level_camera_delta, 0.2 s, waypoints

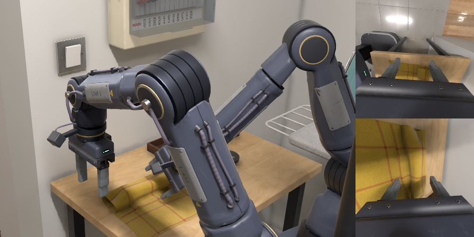R -27 664 1053, -46 74 49, -51 -67 54, 73. L -170 587 913, 0 100 0, -69 0 73, 70. Base. Camera 722, 2 42 91, 100 -4 0

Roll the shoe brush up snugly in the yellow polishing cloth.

R491498508487500488500 L500500500 B500500500
